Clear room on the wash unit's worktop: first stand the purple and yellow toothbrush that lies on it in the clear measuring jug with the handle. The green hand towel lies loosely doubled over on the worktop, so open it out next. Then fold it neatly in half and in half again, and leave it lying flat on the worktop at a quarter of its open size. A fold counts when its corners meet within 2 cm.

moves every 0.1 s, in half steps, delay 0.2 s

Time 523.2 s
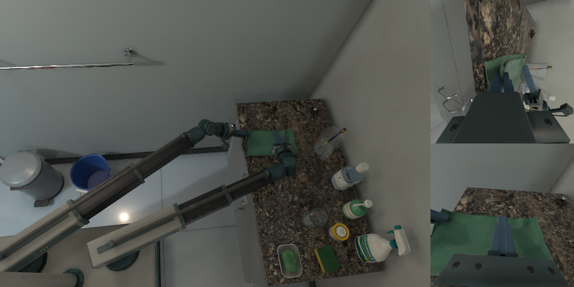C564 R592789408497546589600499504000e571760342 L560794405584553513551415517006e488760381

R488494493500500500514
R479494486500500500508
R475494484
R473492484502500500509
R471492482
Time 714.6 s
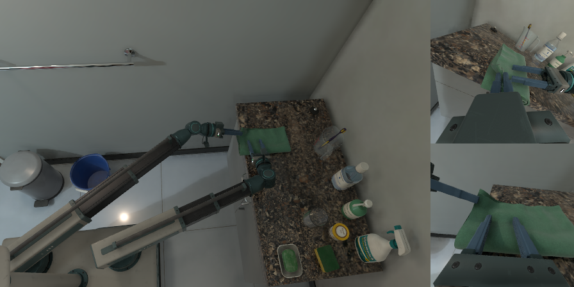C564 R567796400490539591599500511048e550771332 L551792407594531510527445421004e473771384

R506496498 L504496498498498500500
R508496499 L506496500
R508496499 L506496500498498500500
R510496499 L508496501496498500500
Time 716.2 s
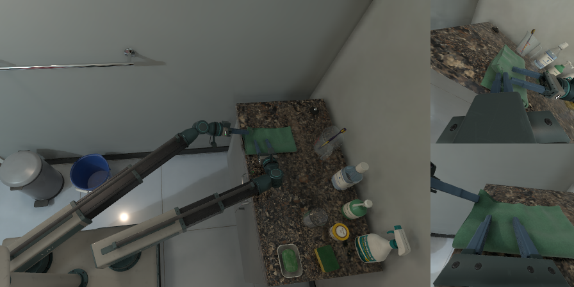C564 R576796401490539591599500511048e559771333 L560792409594531510529436429004e481771386

R510496501 L508496501496498498500
R506496498 L506496500494498498500
R502496498
hold
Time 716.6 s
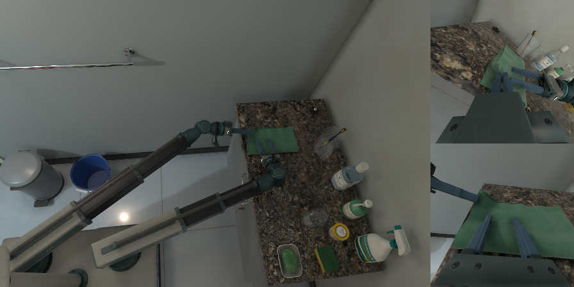C564 R578796401490539591599500511048e561771334 L562791409594531510530433432004e483771386

hold
R500490500502500500500
R500484498506500500500
R498482496506500500500
R498480496508500501497
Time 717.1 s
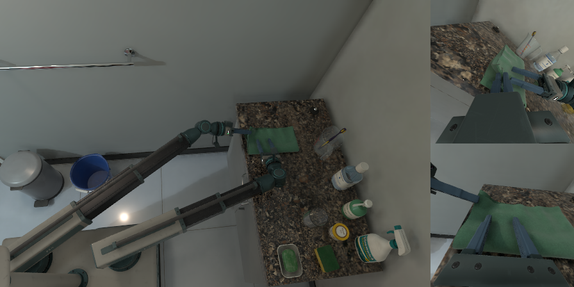C564 R579796401490538592599500511048e562771334 L563792409594531510530433432004e484771386

R498478496508500501500
R496478494508500501500
R497478492508500501509 L498494500
R499478492508500501507
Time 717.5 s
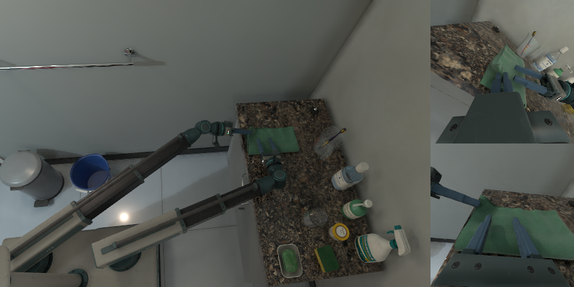C564 R579793401490533594599500511048e562771332 L563792409594531510530433432004e484771386

R497480492508500501500
R495480490508502501496 L498494498498500500500
R491480485508504501500
R485480481508504501494
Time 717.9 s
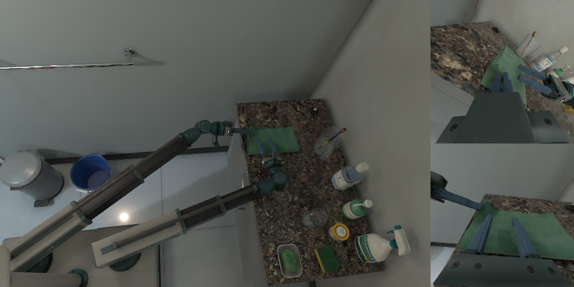C564 R578789399490528596599500511041e561771330 L562791409595531510529433432004e484771386

R480480478508506501500 L498494498498498500500
R476480476506510500493
R472482474506512500500 L500492498494498498500
R470484476504512500494 L500490498490498497500
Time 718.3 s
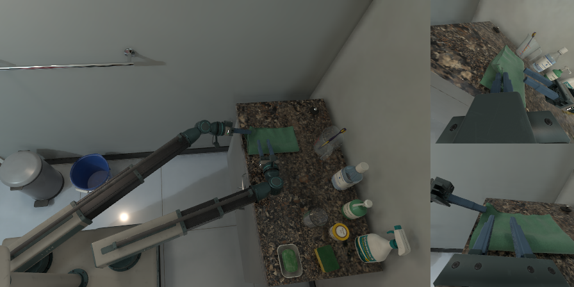C564 R575786395494523597600500506029e556771325 L562791409595531510530431433004e484771386

R467488482504510500500 L500490498486496495500
R467492486502510500494 L502488498482494495500
R465494489500512500500 L502486498480494493500
R458498493500512500493 L502486500477494492500
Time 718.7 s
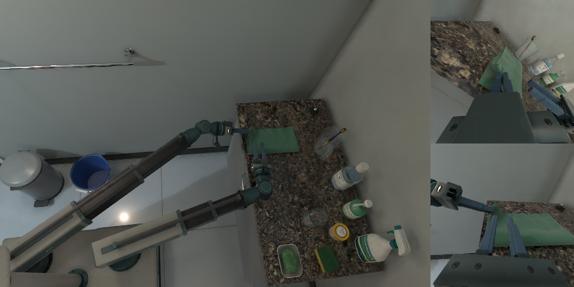C564 R568784391502520598600500498016e545771320 L563790409595529510529425440004e484771386

R454500493498510500500 L502484500475492492500
R456502493496510500500 L502484498473492490500
R460504493496512500500 L502484496473492490500
R462506495496510500497 L502484498471492490500
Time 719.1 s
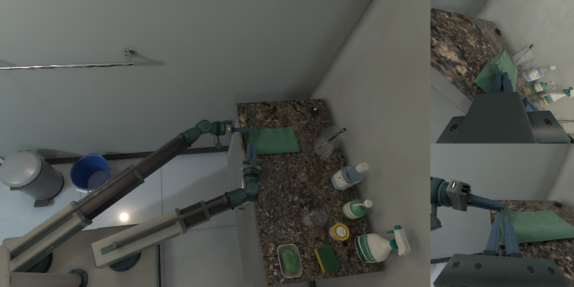C564 R560785389511521597599500489008e531771318 L564788409596526510528415456004e484771386

R468506494496508500500 L502484500473494490500
R476506494496506502500 L502486500475494492500
R486504497496502502500 L500488500477496492500
R494504502496500500500 L502488498480496493500
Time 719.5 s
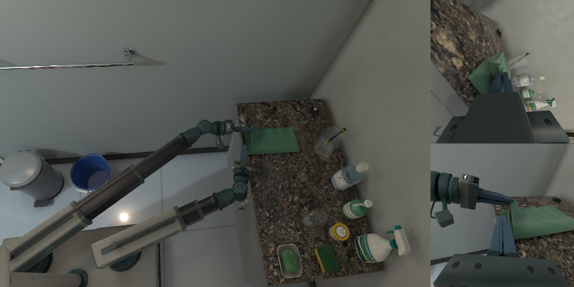C564 R552787388518524595598500482000e519771318 L565786409597522511524406477004e484771386

R497504508496500500500 L500490498484496495500
R497506512496500502500 L500490498486496495500
R497506514496500502500 L500490500488498495500
R497506516496500500500 L500492498490498497500
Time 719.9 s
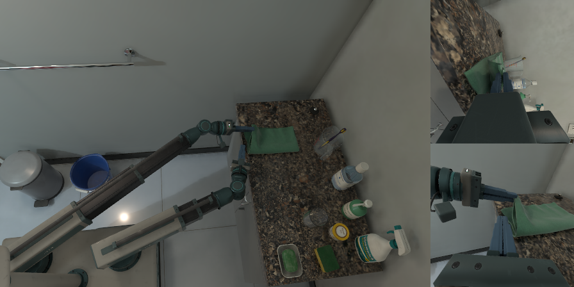C564 R551789389518527595598500481000e517771318 L565784409597520511521403491004e485771386

R499506520496498500500 L498494498494498498500
R498504524496498500500 L498494498494500498500
R498504524496498500500 L498494498494500498500
R498504522496498502500 L498496500496498500500
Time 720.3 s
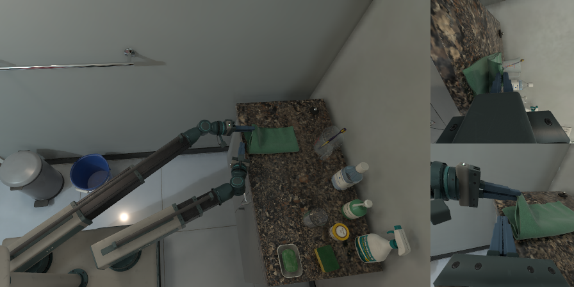C564 R551791394517530594598500482000e518771322 L565784409598519511519402498004e485771386

R500504522496498502500 L498496498496498500500
R498504522496498500500 L498494498496500498500
R499502518496498500500
R501502516 L500496498498500500500
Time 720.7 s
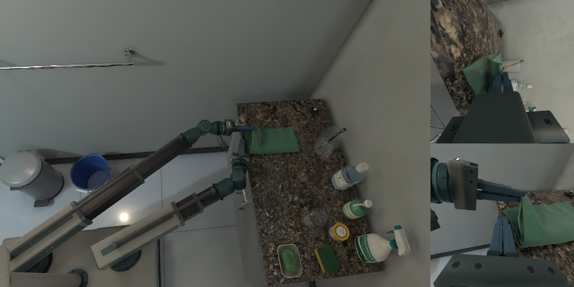C564 R551793399516534593599500484000e519771328 L565784409598519511519402501004e485771386

L500496498
R498496502500498500500
hold
R498496498500500500500
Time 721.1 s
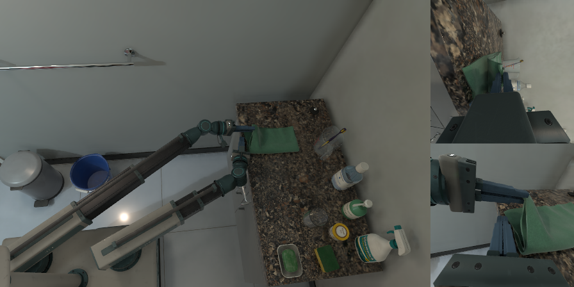C564 R552794402515535592599500484000e521771331 L566784409598519510518402502004e485771386

R500496500
R502496506
R503496514
R505496520
R505496520
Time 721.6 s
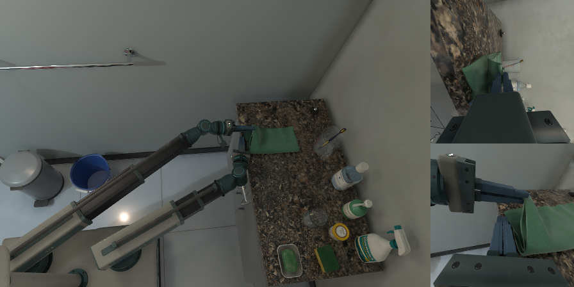C564 R552794403514535592599500485000e521771332 L565783409598519510518402502004e485771386

R505496520
R504498522500500500500
R504498522498500500500
R505498518
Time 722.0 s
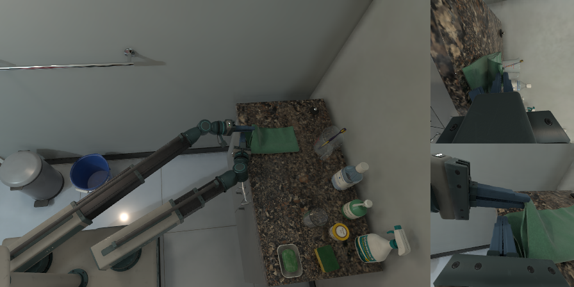C564 R553794408514536592599500485000e523771336 L566784409598519510518402502004e485771386

R505498512
R503498510498500500500
R501500508
R502502506498500500500
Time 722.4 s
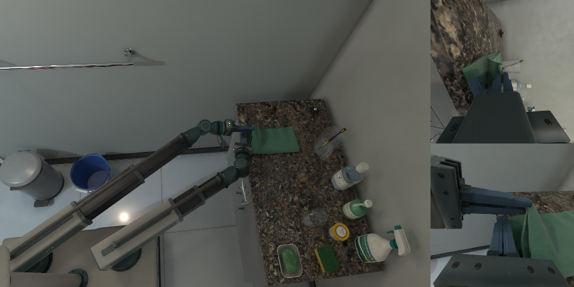C564 R555795412514537592599500485000e525771340 L566784409598519510518402502004e485771386

R502504502496500502500
R500506500496500502500
R498506500496500500500
R498506500494500500500
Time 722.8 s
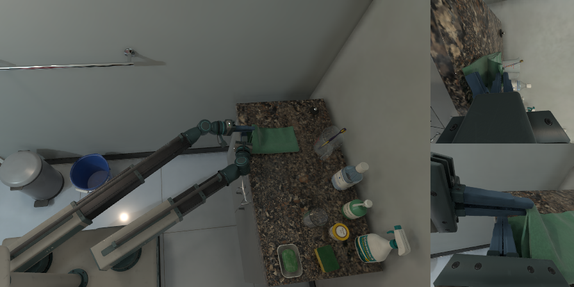C564 R555796414514539591599500485000e526771342 L565784409598519510518402502004e485771386

R498506498
R498504498496500502500
hold
R498498500
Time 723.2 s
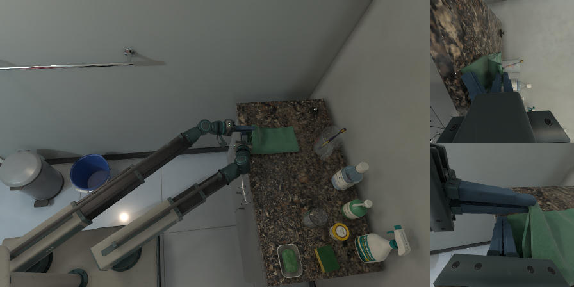C564 R555798414514542589599500485000e526771343 L565784409598519510518402502004e485771386

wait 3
R500496502
R500496504
R498496504
R498496504
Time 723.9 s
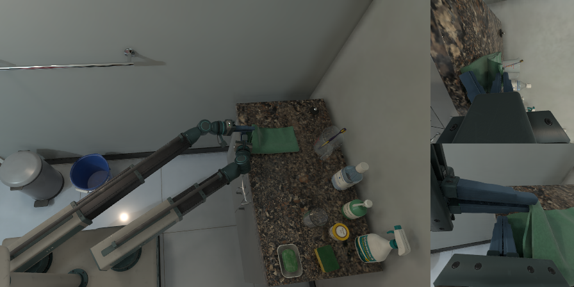C564 R556799414514544589599500485000e526771344 L565783409598519510518402502004e485771386

R500496504
R500496504
R500496504
R500496504
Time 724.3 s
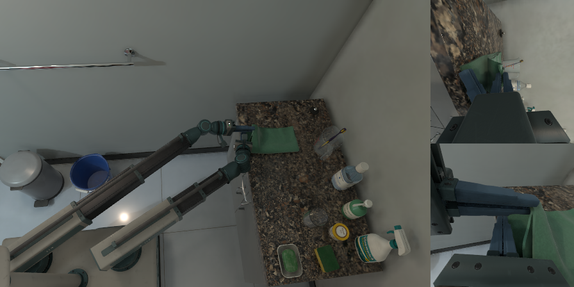C564 R556799415514544589599500485000e526771345 L565783409598519510518402502004e485771386

R500496504
R498496504
hold
hold
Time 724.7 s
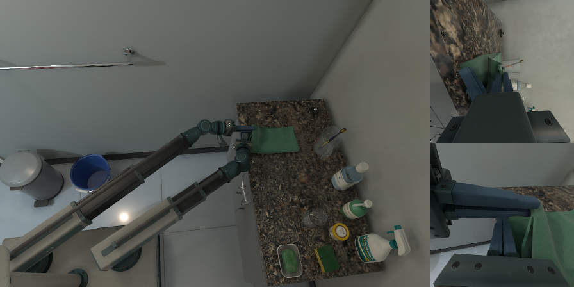C564 R556799416514544589599500485000e526771346 L565783409598519510518402502004e485771386

R500496500
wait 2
R496490498502500498500
R496484498506500498500
R496480498508500499500
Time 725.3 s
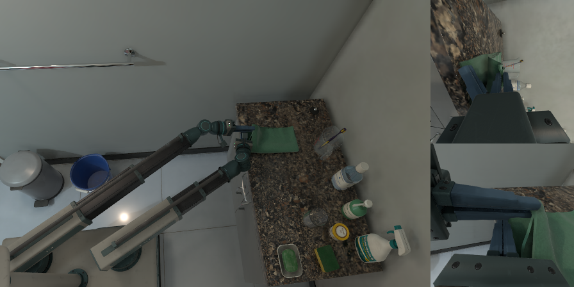C564 R556799417514543589599500485000e527771346 L565783409598519510518402502004e485771386

R498480498508500499500
R498484496
R498488496504500500500
R502490494
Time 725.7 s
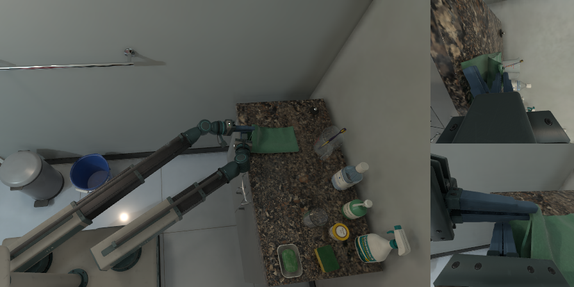C564 R555796417514539591599500485000e526771345 L565784409598519510518402502004e485771386

R505494490
R507496488
R505496490
R502498494498500500500
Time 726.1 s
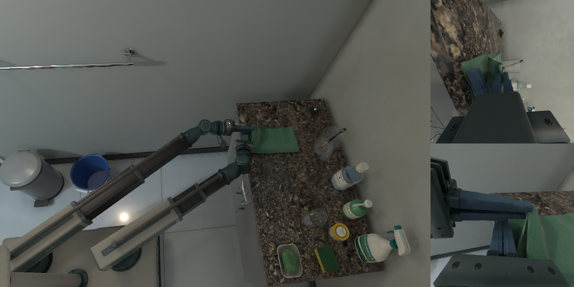C564 R556795415514538592599500485000e526771344 L566784409598519510518402502004e485771386

R500500498
R500504498496500500500
R498508498494500500500
R498508498494500502500
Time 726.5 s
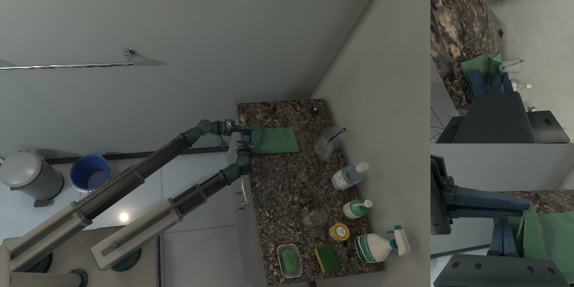C564 R557796414514539591599500485000e527771343 L565784409598519510518402502004e485771386

R498506498494500502500
R500502500
R498498500
hold
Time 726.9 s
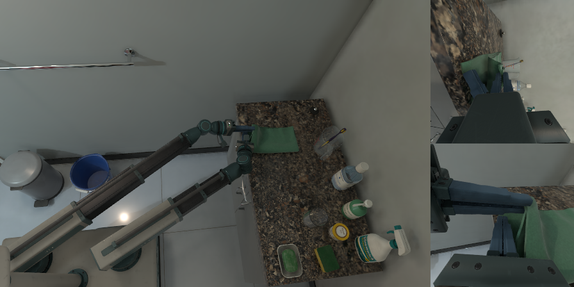C564 R557799414514543589599500485000e528771344 L565783409598519510518402502004e485771386

hold
R498492498502500498500
R498488498504500498500
R498484500506500500500
R498482500508500501500
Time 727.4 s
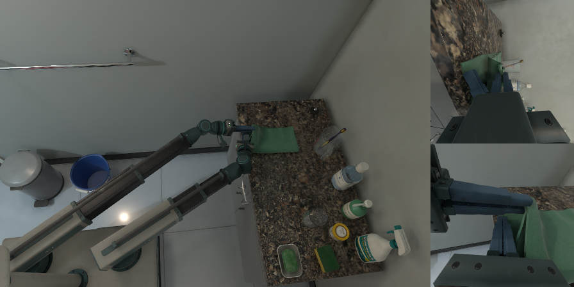C564 R557798414514542590599499485000e528771344 L566784409598519510518402502004e485771386

R498482498506500498500
R496484498506500498500
R494486496
R494490494
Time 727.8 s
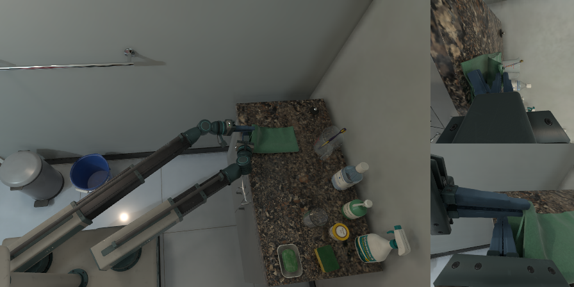C564 R557796414514538591599500485000e527771343 L565784409598519510518402502004e485771386

R493490489502500498500
R491490485
R491492481502500500500
R490492477
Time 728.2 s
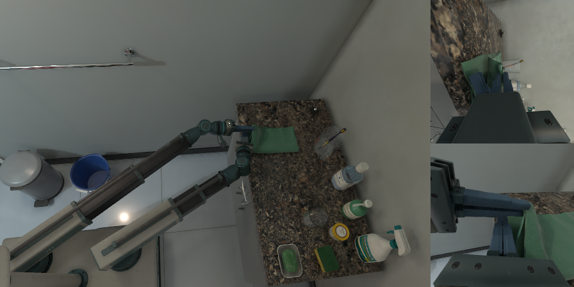C564 R556794413514536592599500485000e526771342 L566784409598519510518402502004e485771386

R488492473
R488492471
R488494473
R490494475500500500500
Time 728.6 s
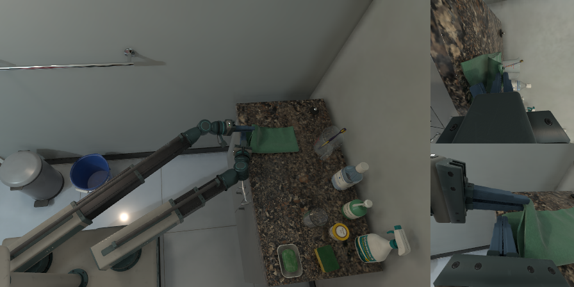C564 R554794408514535592599500485000e524771337 L565783409598519510518402502004e485771386

R490494475
R491496479
R495496488
hold
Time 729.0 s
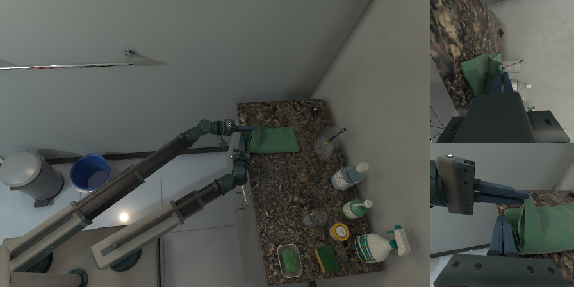C564 R552794403514535593599500485000e521771332 L566783409598519510518402502004e485771386

hold
hold
R499496492500502502500
R499496484500504504500
R502498478500506506500
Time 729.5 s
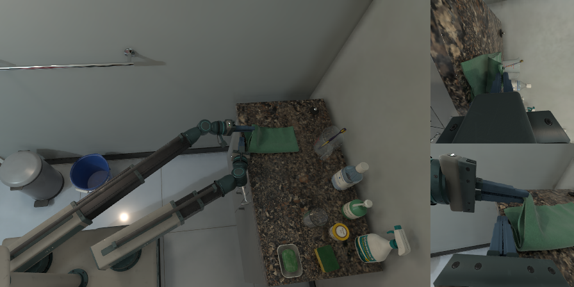C564 R552794402514535592599500484000e521771331 L566784409598519510518402502004e485771386

R504498476499508508500
R504498476499508508500
R504498478500508506500
R503500482500506506500
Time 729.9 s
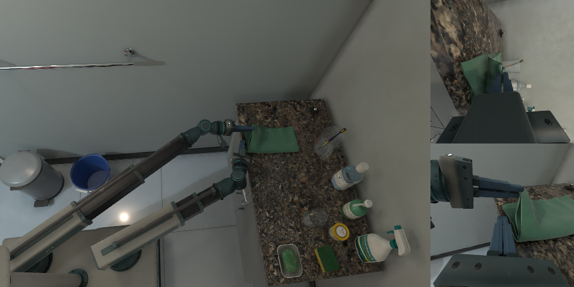C564 R552794397517536592598505480000e520771328 L566783409598519510518402502004e485771386

R505500484500506506500
R507500490
R506500494498504500500
R510498499498504500500
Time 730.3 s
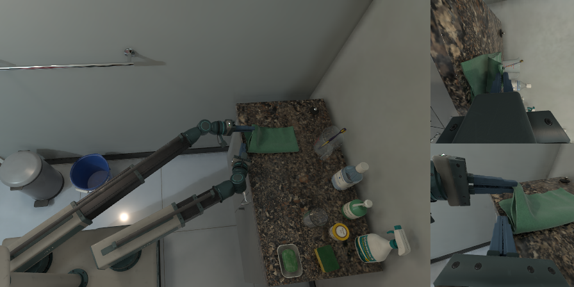C564 R554795394520537591596510475000e519771325 L565783409598519510518402502004e485771386

R514498503
R514498503
R512498501498502500500
R506500498
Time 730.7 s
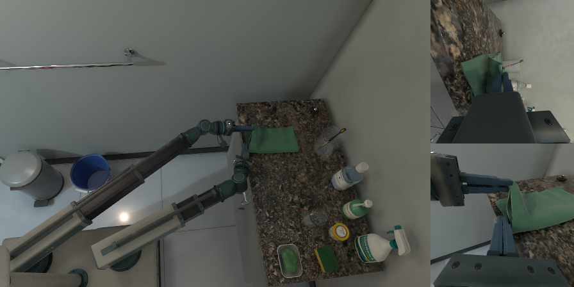C564 R557796394521539590596509473000e520771326 L566783409598519510518402502004e485771386

R500502498498500502500
R498504498496500502500
R500504498496500500500
R498504498496500500500
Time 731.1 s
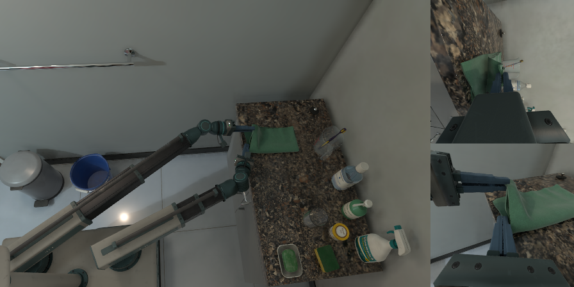C564 R558797394522540589596510472000e522771326 L565783409598519510518402502004e485771386

R498504498496500502500
hold
hold
R498492498502500498500
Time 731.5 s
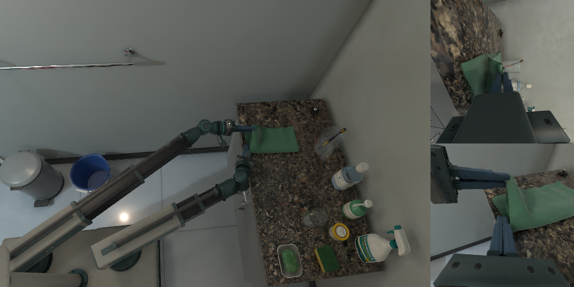C564 R558799394522543588595509472000e522771327 L565783409598519510518402502004e485771386

R498486498504500498500
R498484498506500498500
R498484498506500498500
R496484498506500498500
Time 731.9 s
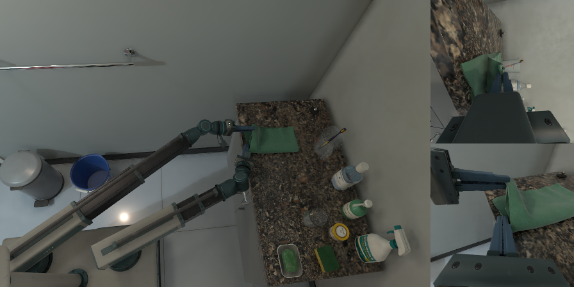C564 R558797394522541589596509472000e522771326 L566784409598519510518402502004e485771386

R496488498
R494494496
R492498493500500500500
R492500493498500500500
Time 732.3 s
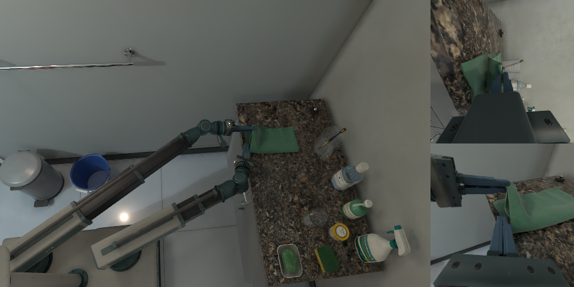C564 R557796394522538590596509472000e521771326 L565783409598519510518402502004e485771386

R496502494498500500500
R498502496498500502500
R500502498498500502500
R500502498496500500500
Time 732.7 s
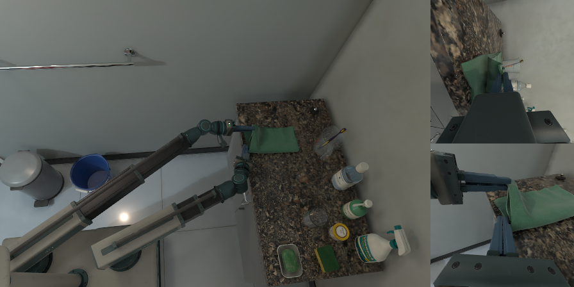C564 R557797393522540589596509472000e520771325 L565783409598519510518402502004e485771386

R500502498496500500500
R500502500
R500504500496500502500
hold
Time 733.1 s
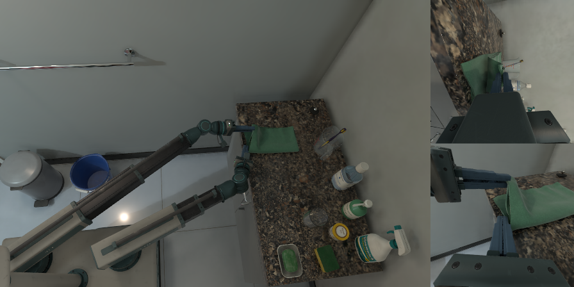C564 R557798393522542588596509472000e521771325 L565783409598519510518402502004e485771386

hold
hold
L496498502
L492502503502500502500
L490506505502500504500
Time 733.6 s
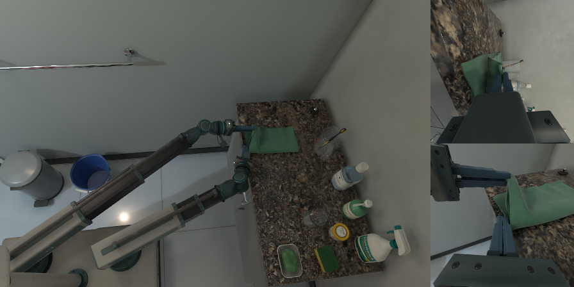C564 R557799393521543588596509472000e521771326 L565784409598519510519402502004e485771386

L490506505502500506500
L490508505502500506500
L490510505502500506500
L490510505501502508500
